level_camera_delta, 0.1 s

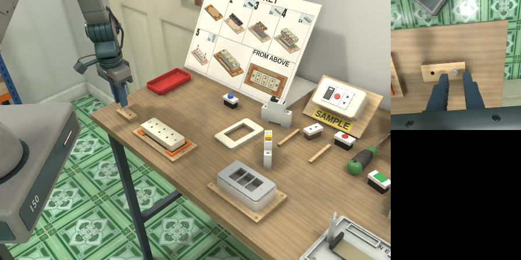R -268 586 923, 1 100 1, -67 -1 74, 20. Camera 636, -5 61 79, 100 9 0

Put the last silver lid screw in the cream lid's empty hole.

R500501500500500500500
